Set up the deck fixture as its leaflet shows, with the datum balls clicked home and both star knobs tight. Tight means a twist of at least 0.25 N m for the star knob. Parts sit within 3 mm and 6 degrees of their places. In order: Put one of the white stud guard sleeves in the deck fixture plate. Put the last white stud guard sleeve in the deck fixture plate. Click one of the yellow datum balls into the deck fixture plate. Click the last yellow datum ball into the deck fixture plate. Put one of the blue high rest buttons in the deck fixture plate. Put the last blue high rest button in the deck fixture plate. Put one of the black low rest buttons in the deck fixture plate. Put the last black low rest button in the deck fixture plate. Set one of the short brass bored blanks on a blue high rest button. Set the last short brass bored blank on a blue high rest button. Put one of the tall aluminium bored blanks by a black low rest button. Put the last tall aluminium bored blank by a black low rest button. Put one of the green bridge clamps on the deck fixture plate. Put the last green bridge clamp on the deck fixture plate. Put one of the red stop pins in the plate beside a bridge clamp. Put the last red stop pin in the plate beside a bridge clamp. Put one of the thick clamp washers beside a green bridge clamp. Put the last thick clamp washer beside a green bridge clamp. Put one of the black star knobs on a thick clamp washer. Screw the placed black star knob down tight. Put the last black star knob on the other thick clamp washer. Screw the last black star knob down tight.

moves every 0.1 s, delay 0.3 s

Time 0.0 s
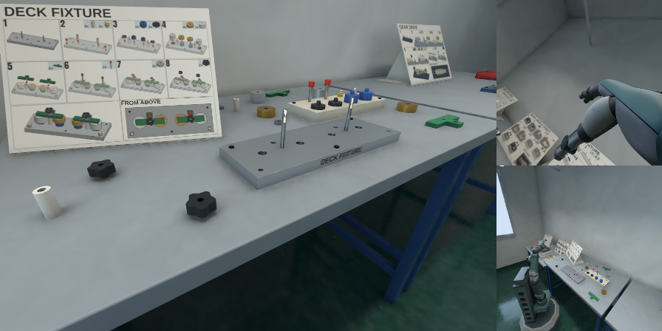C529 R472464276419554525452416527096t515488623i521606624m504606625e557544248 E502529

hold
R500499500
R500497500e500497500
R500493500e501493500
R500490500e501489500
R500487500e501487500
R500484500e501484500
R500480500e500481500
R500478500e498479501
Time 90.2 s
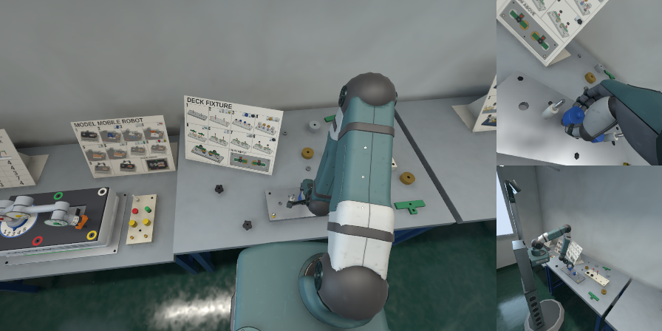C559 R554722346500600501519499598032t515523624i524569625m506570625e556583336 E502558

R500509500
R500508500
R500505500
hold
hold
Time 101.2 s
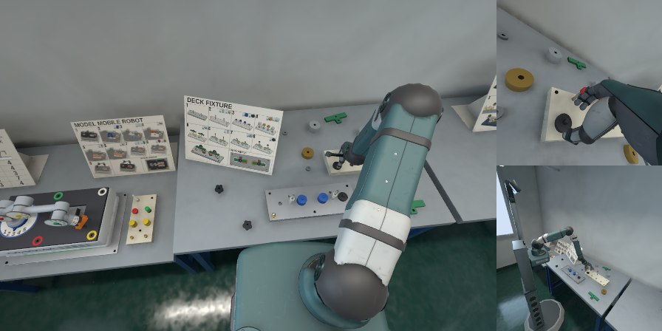C559 R600719388501600502544498590052t515513624i524580625m507580625e576585330 E502558

R500511499t500506500i500495500
R500505500t500505500i500495500m500495500
Rt500504500i500496500m500495500
Rt500504500i500495500
R500501500t500505500i500495500m500495500
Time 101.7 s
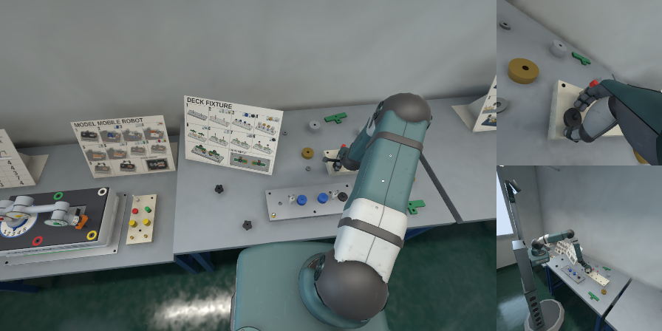C559 R600727388501600502544498590042t515519625i524575625m507576625e577593332 E502558

Rt500500499m499500500
Rt501510498i499497499m499496499
Rt502521495i499492498m499492497
Rt503530491i498488496m500487495
R500499500
R500492500t502528491i498486496m500486495
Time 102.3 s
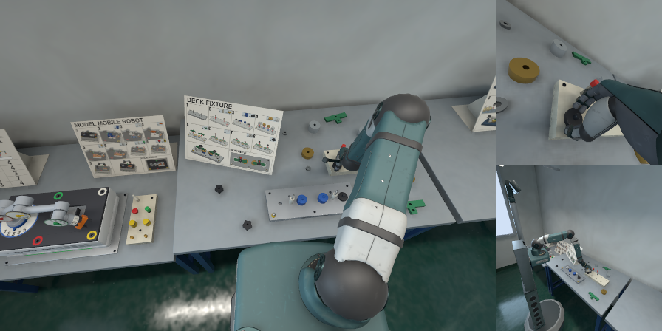C559 R600728388501600502544498590035t515521624i524570625m506571625e577593332 E502558

R500481500
R498469498
R494461496500499500500
R487456492500498500500
R480456488500497500500
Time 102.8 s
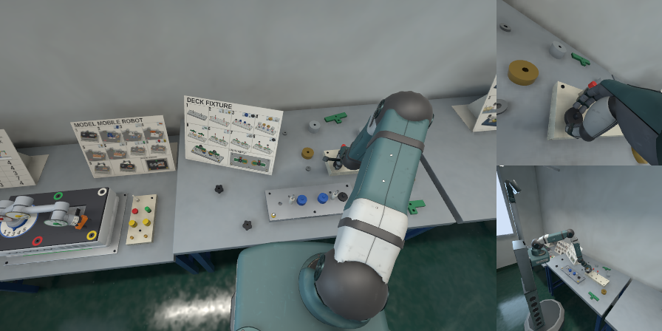C559 R600724388501600502544498590032t516524624i524570625m506570625e576590331 E502558

R473461483500496500500
R467467479500495500500
R463473476500495500500
R460479474499494501500
R458485473499493500500
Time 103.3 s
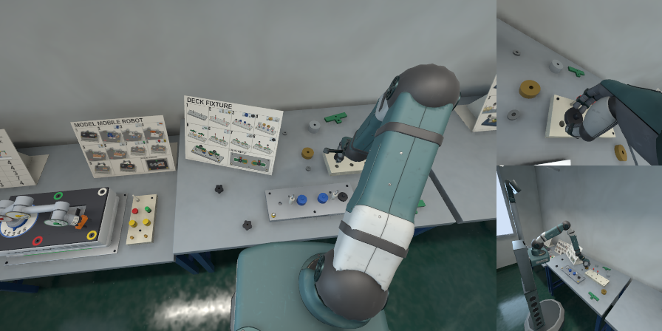C559 R592702383501600503540497592032t516524624i523570625m506570625e570569323 E502558

R456491472500492500500
R455497472500491500500
R454501472499491501500
R455506473499490501500
R456512473500490500500
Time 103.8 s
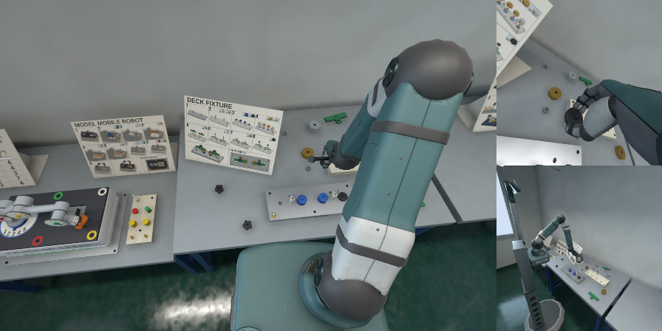C559 R571692369501600503529497596032t516524624i523570625m506570625e559556316 E502558

R457518473500489500500
R459523475499489501500
R463530478499490501500
R468536480500491501500
R475541485500492500500
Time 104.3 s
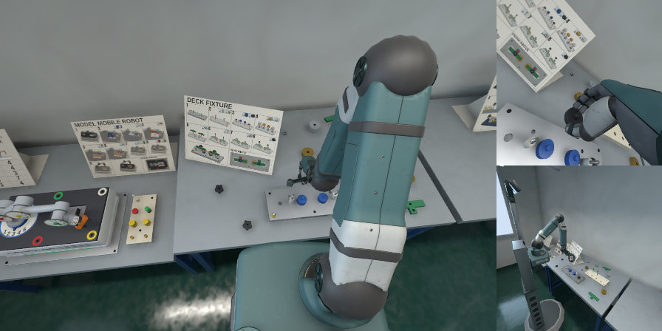C559 R548697354501600503510497599032t516524624i523570625m506570625e548557320 E502558

R482542489500494500500
R489535494t501528491
R495525497500499501500
R498513498
hold
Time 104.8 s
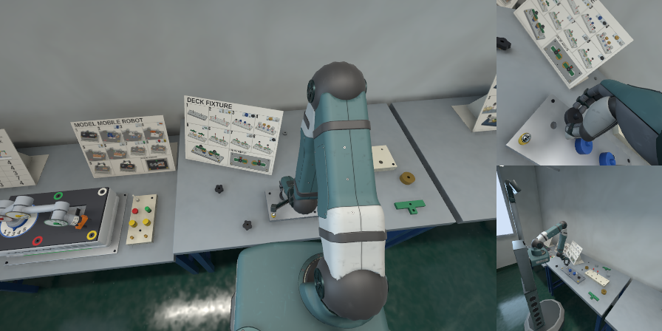C559 R533716345501600503495497600032t516524624i523570625m506570625e538578335 E502558

hold
hold
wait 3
R500504500499500500500
R500509501498501500500
R500511500
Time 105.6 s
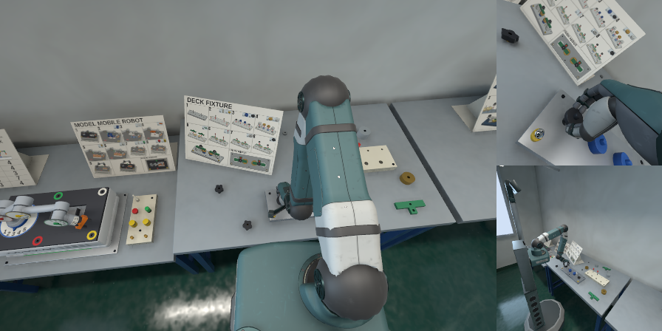C559 R532723344500600503494497600032t515524624i523570625m506570625e536586338 E502558

R500510500
R500509500500500500500
R500508500
R500505500
hold
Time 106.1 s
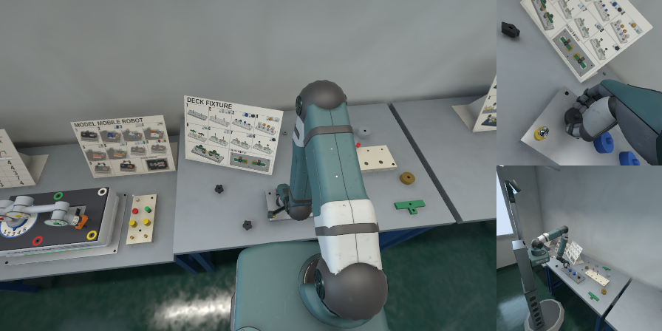C559 R532728344499600501494499600032t515524624i523570625m506570625e536590340 E502558

hold
Rt501521494i499489498m500490497
Rt500507498i500496499m500496499
Rt500499500i500501500m500501500
Rt500497500i500503500m500503500
R500501500t500496500i499505500m500504500
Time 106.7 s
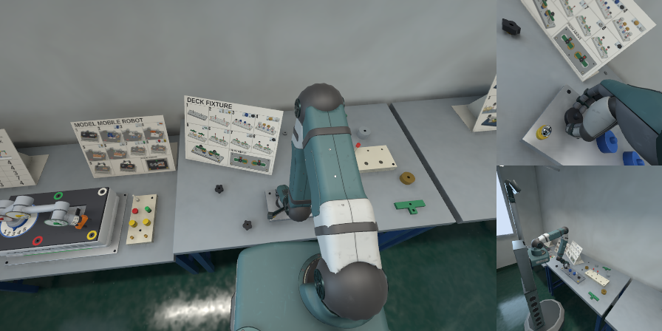C559 R532730344499600501494499600032t515524624i524570625m506570625e536593340 E502558

hold
Ri500501500m500501500
hold
R500498500t500495500i500502500m500502500
R501490500t500494500i500503500m500503500
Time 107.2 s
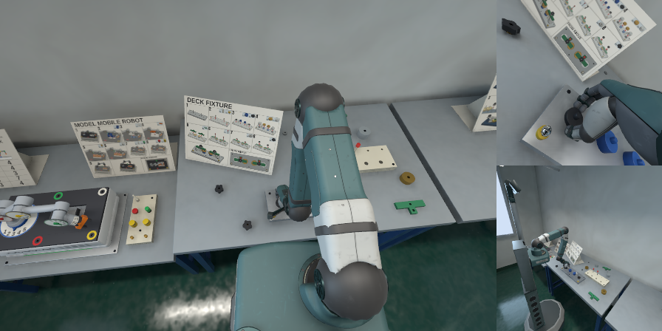C559 R532730344499600501494499600040t515520624i523574625m507574625e536593340 E502558

R502479502t500493500i500506500m500506500
R505467509500502500500t501489500i500512500m500512500
R510461517500504500500
R515463526500505500500
R520468534500506500500t500498500
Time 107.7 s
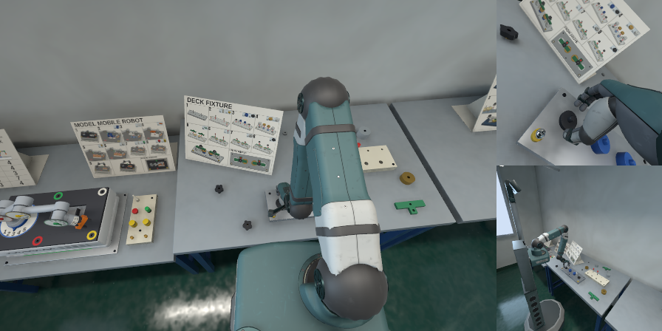C559 R532724345500600501495499600051t515513624i524579625m507579625e536588339 E502558

R524475539500507500500
R526481542500506500500
R526488544500506499500
R527492546500506500500
R528496546500505500500
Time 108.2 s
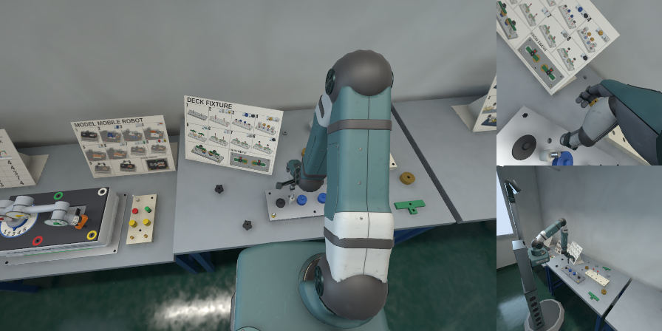C559 R542707362499600501506499600068t515505624i524588625m507588625e543567328 E502558

R529500545501505499500
R528505544501504499500
R527509544500504500500
R526515543500504500500
R525521541501503500500
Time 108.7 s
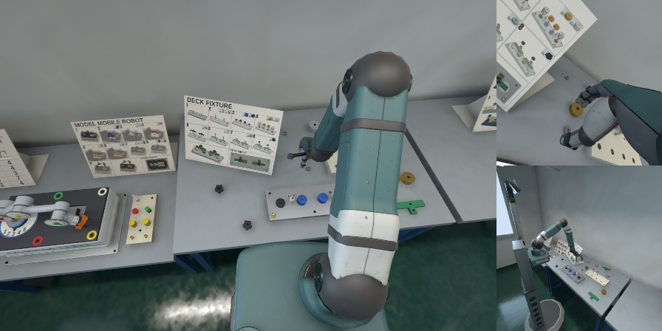C559 R556704386500600501515499599068t515505624i524588625m507588625e551568328 E502558

R522529535501502499500
R518534527501502499500
R510532516
R504524507
R501513501
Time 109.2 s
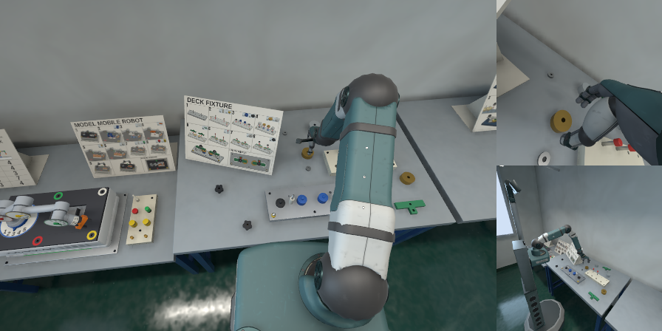C559 R569716407500600500521500598068t515505624i524588625m507588625e557584335 E502558

hold
hold
hold
hold
R500507500
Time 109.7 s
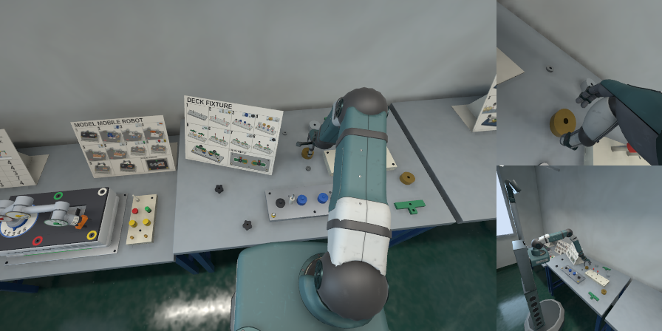C559 R571724410500600501522499598068t515505624i524588625m507588625e559595339 E502558

R499514500
R499519500
R499520500t500507500i500494500m500495500
R499516500
R500511499i500494500m500495500
R500505500t500505500i500495500m500495500
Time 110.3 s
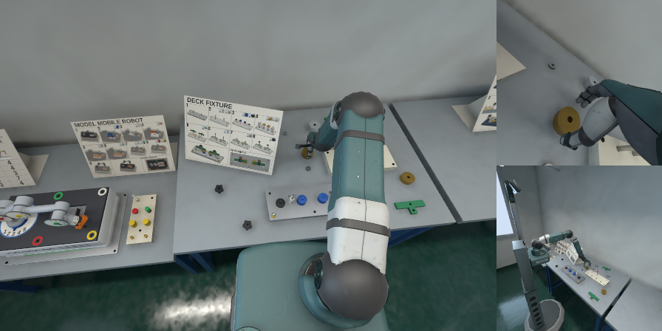C559 R571729410500600501522499598068t515505624i524588625m507588625e559599340 E502558

R500502500t500505500i500495500m500495500
Ri500495500m500495500
R500500500500500500500t500499500i501500500m500500501
Rt500510499i500496500m500496499
Rt501522497i499490499m500491498
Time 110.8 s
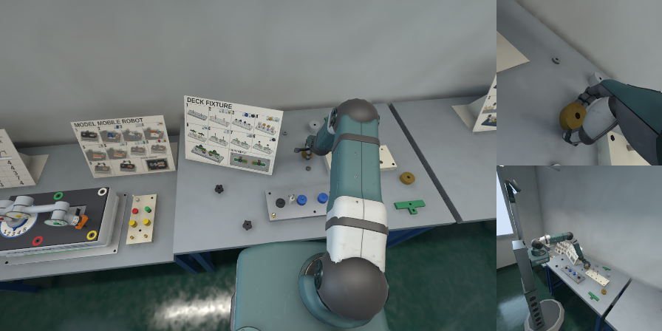C559 R571734410500600501522499598052t515513624i524579625m507580625e559604341 E502558

Rt502530494i498486498m499486496
hold
R500498499t502529493i498484497m500485496
R501490495
R502481489500501500500
R503475475500502500500t502529493
R504473460500503500500
R505476452500503500500
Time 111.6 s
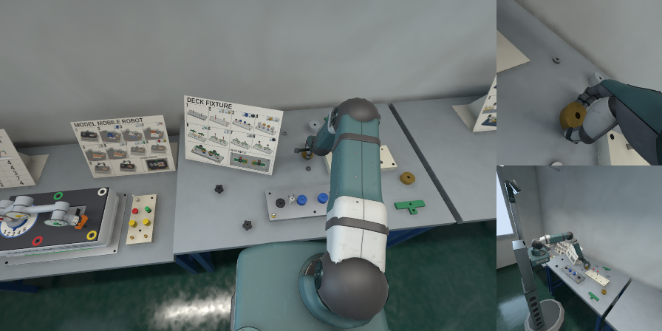C559 R571733409500600501522499598048t515515624i524578625m506579625e559602340 E502558

R505479450500503500500
R506482448499504500500
R506484447499505500500
R506487446499505500500
R506489446499505500500
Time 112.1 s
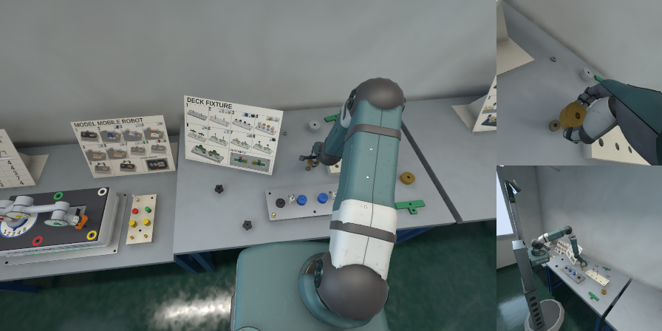C559 R573721389500600502526498596048t515515624i524578625m506579625e562584335 E502558

R507492446499506500500
R506496450500506500500
R505502462500505500500
R504507475499503500500
R502506488
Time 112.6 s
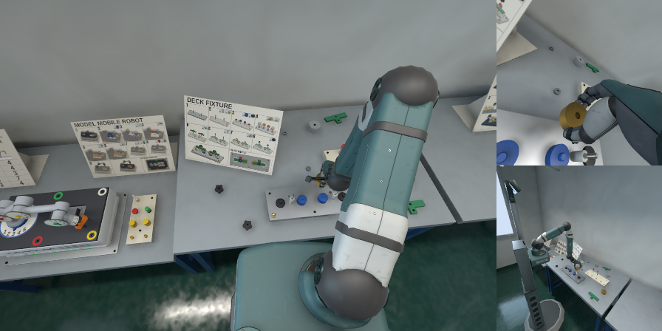C559 R575714360500600501536499593048t515516624i524578625m506579625e567574328 E502558

hold
hold
hold
hold
hold
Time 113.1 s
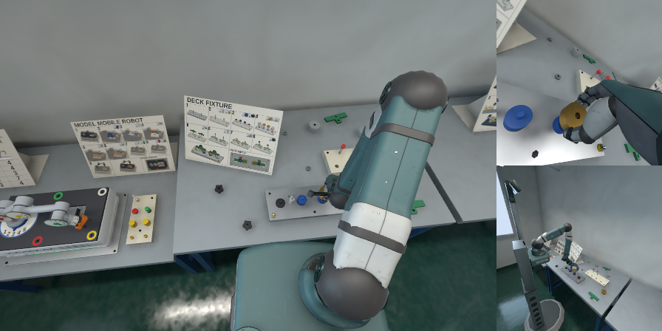C559 R576717348500600501540499592048t515515624i524578625m506579625e571576327 E502558

hold
R500503500500501501500
R501508500499502502500
R501510500
R500509500
R500508500
R500507500
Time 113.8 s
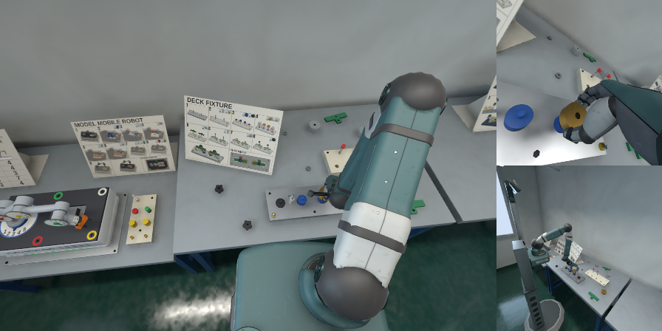C559 R577719348499600500542500591048t515515624i524578625m506579625e572578328 E502558

R500504500
hold
hold
R500501499t501515498i499492499m500492499
Rt500499500i500499500m500499500
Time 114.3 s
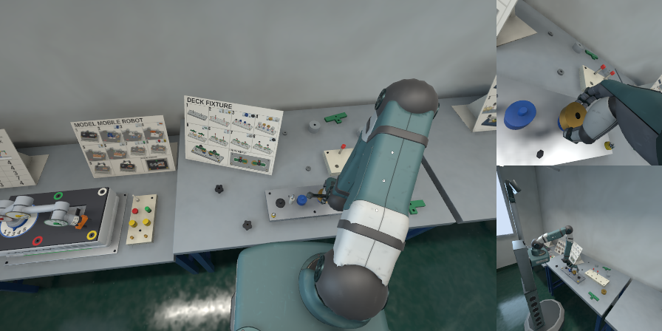C559 R577723348499600500542501591048t515515624i524578625m506579625e573583330 E502558

Rt500498500i500502500m500502500
Rt500496500i500504500m500504500
Rt500495500i500505500m500505500
Rt500496500i500505500m500505500
Rt500498500i500501500m500501500
Rt500501500m500499500
R501494501t500499500i500501500m500501500
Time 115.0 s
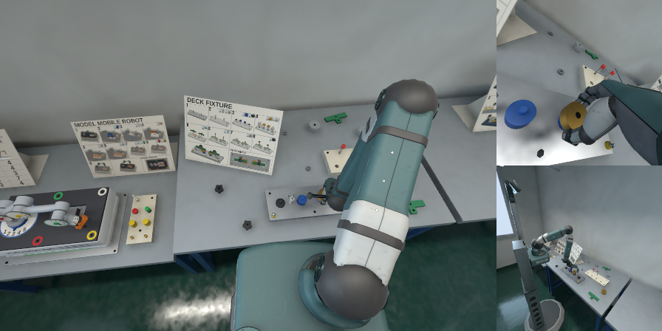C559 R577723348499600500542501591057t515511624i524582625m506583625e573583330 E502558

R503484501
R512478503500503500500t500496500i500505500m500504500
R528476508500506500500
R542479511500509500500
R550484513500510500500
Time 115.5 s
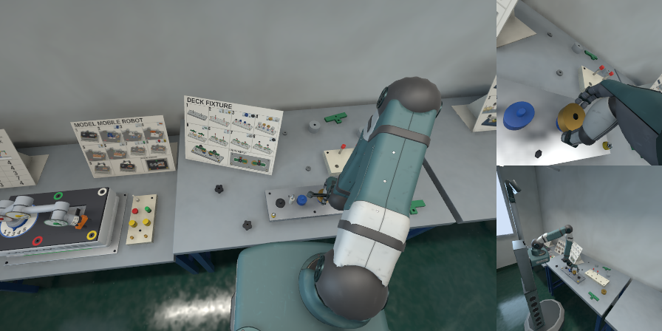C559 R577720348499600500542501591061t515509624i524585625m507585625e573580328 E502558

R553489513500510499500
R555492513500509499500
R555495513500509499500
R555496513500508499500
R555498513500508499500
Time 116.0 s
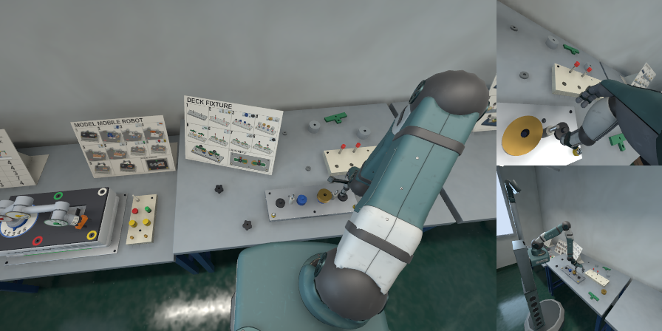C559 R598710354499600500555500583068t515506624i524589625m507588625e580570319 E502558

R555499513500507499500
R555501513500507499500
R555502513501506499500
R555504513501505499500
R554506513500505499500
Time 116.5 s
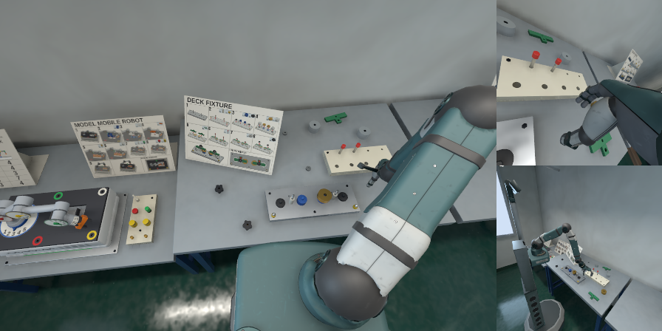C559 R627709361499600500567500574068t515506624i524589625m507588625e590574314 E502558

R553509512500505499500
R553511512500504499500
R551515513501504499500
R548521512501504499500
R538524509
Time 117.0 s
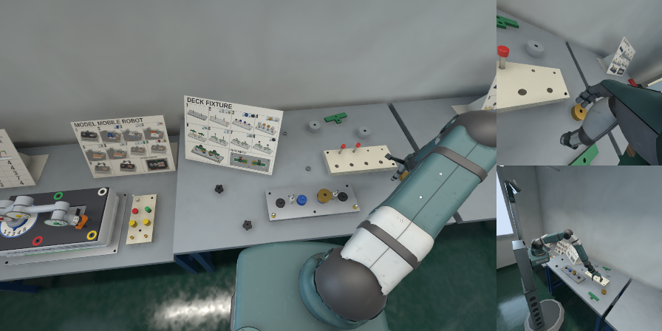C559 R657712368500600500574500567068t515506624i524589625m507588625e600587312 E502558

R523523505
R510517502501501499500
R503508501
hold
hold
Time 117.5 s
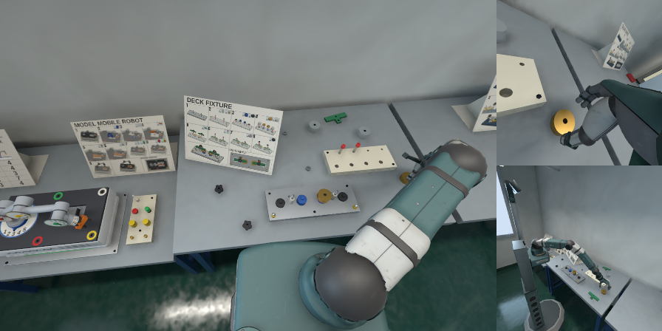C559 R678722374500600500578500563068t515506624i524589625m507588625e607610311 E502558

hold
hold
R499507500
R498514501
R498519501500499500500
R499519501t500505500i500494500m500495500
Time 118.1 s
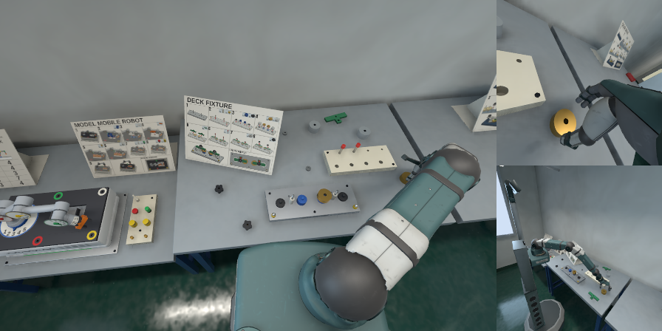C559 R679724374500600501578499562068t515506624i524589625m507588625e607613311 E502558

R499516500
R500511499t500505500i500494500m500495500
R500505500t500504500i500495500m500495500
R500502500t500504500i500495500m500495500
R500500500t500504500i500495500m500495500
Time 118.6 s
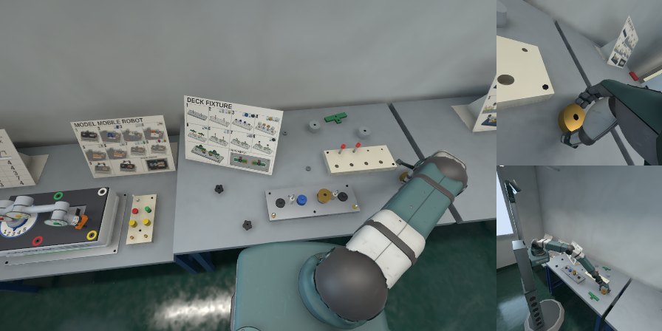C559 R679733374500600500578499563061t515509624i524584625m506585625e607622312 E502558

Rt500504500i500495500m500499500
Rt500505500i500498500m500498500
R500500500500500500500t501516498i499493499m500492498
Rt502526495i499488498m499487497
Rt502528494i498486498m499486496
R500498500t502530493i498484497m499484496
R499488499
R496476499
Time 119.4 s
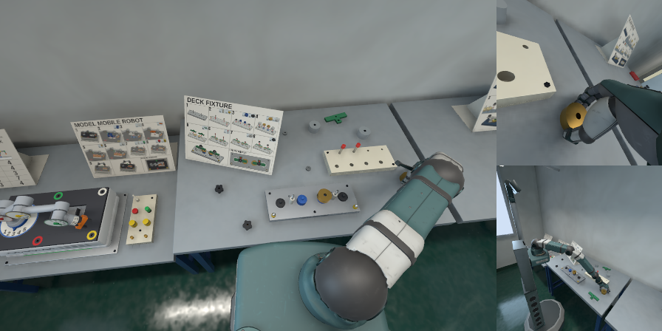C559 R679734374501600500578499563049t515515624i524578625m506579625e607623312 E502558

R485464497500499500500
R472458493500498500500
R462460491500497500500
R455468489500496500500
R450475488499495501500
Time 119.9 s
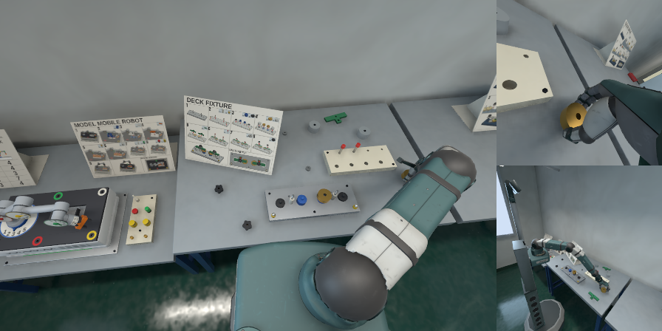C559 R675726373501600501577499563048t516515625i523577625m506578625e606612312 E502558

R447480488499495501500
R446484488499495501500
R445486488500495501500
R445488488500494501500
R444491488499493501500t500530493m501485496
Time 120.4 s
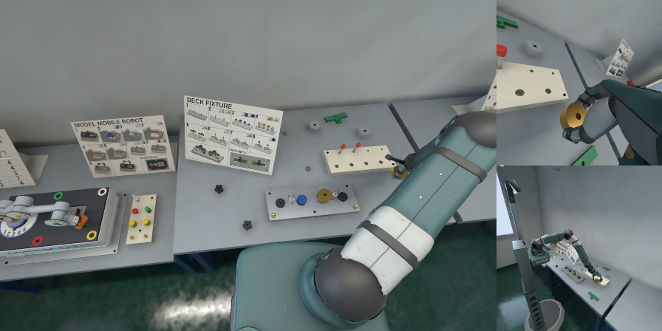C559 R652710368501600501573498569048t516515625i523577625m506578625e598584312 E502558

R444493488499493501500
R444494488500492500500
R444496488500491500500
R443498488499491501500
R443499488499491501500
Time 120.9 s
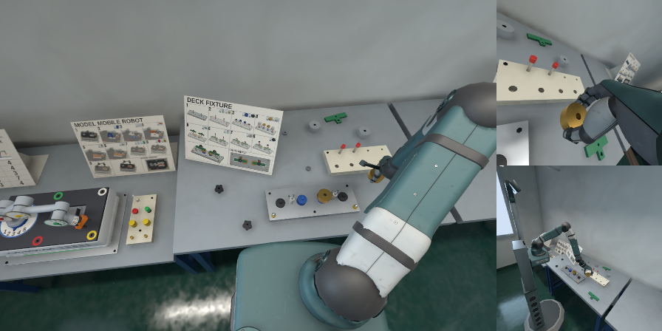C559 R623705361501600501564499576048t514515625i524577625m507578625e587570313 E502558

R443500488500490501500
R443502488500489501500
R444504488500488500500t503530493
R444507488500487500500
R444510489500487501500
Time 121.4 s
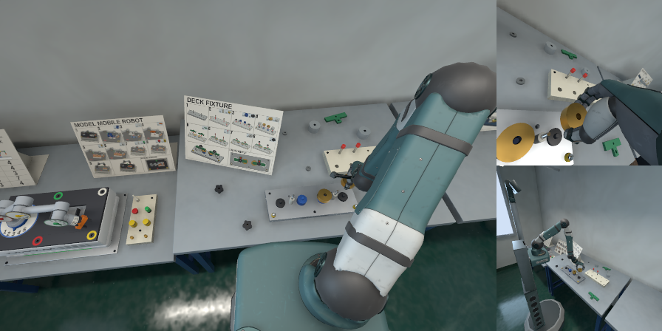C559 R593704355501600501550499586048t514515624i524577625m507578625e575565317 E502558

R446514489499487501500
R450518489499487501500
R464520492500490501500
R479519496500494501500
R490512499
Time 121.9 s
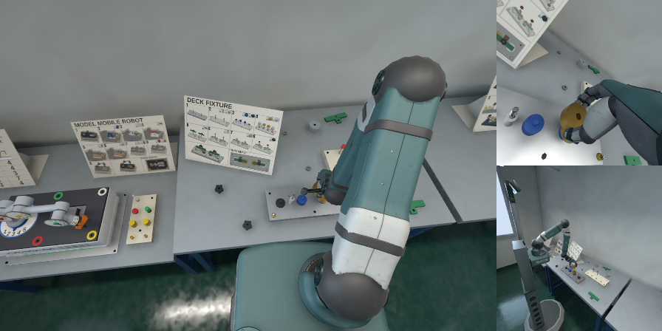C559 R565709348501600501529499596048t514515625i524577625m507578625e562569326 E502558

hold
Rt504530493m499485496
hold
hold
hold
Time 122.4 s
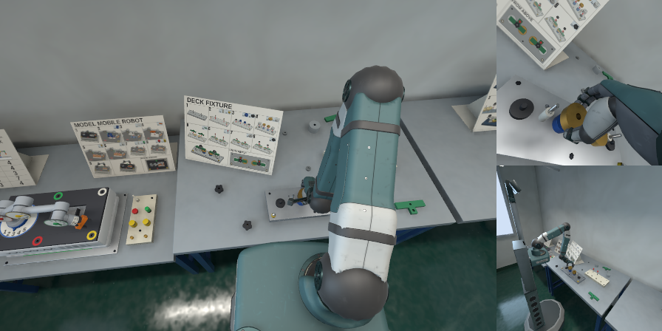C559 R554717346500600501519499598048t514515625i524577625m507578625e555578333 E502558

hold
R499503500500498499500
R498507500499497498500
R499509500499498499500
R500509500
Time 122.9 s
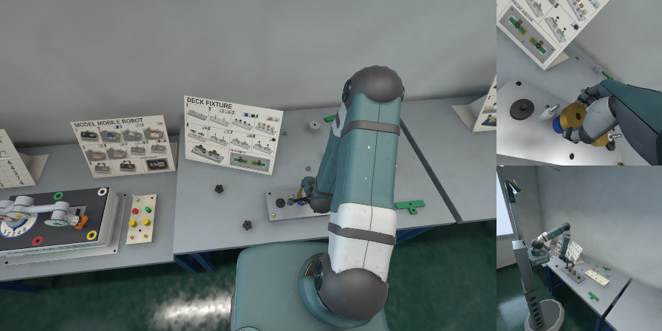C559 R554717346500600501519499598048t516515625i524577625m506578625e555578333 E502558

R500508500
R500507500
hold
R500500500
hold
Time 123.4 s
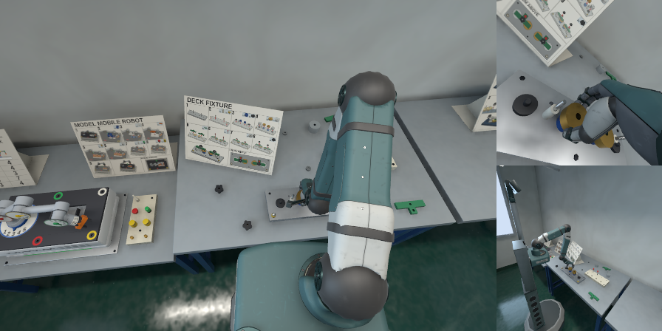C559 R554722347501600500516500599048t516515625i524577625m506578625e555583335 E502558

hold
R500501500t500516497i499493499m500492498
Rt501500500i500499500m500499500
Rt500498500i500502500m500502500
Rt500496500i500504500m500504500
Rt500495500i500506500m500506500
Rt500496500i500506500m500505500
Rt500499500i500502500m500501500
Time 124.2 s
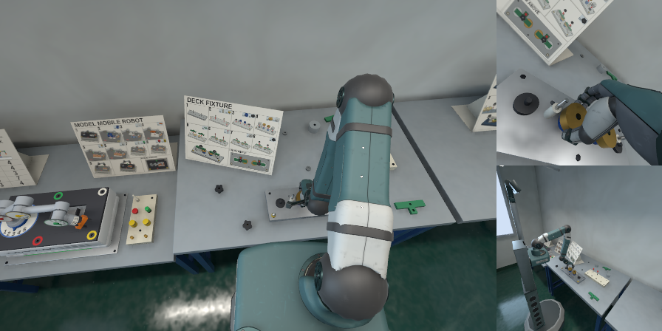C559 R554723347501600500516500599052t516512625i524579625m506580625e555584336 E502558

hold
R500495500t500499500i500501500m500501500
R500486501i500502500
R502478508t500496500i500505500m500505500
R504473519
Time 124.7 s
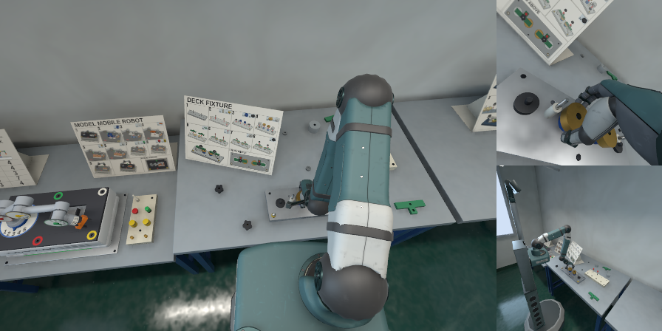C559 R554723347501600500516500599060t516509625i524584625m506584625e555584336 E502558

R506472531500501500500
R507475538
R507479541500501501500
R507483542501501501500
R507491535
